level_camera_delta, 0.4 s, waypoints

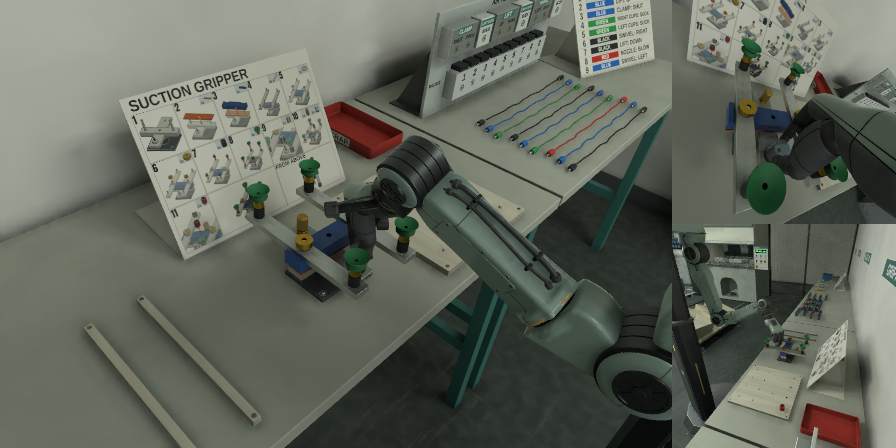R 73 580 664, 0 100 0, -20 0 98, 13, tips 20 34 149, 21 78 150, 9 54 76, -13 52 67. Base. Camera 669, 4 62 78, 100 -6 0

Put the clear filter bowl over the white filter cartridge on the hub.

R500500500500500500506t500495500i499505500m500500500r500500500 B500500500
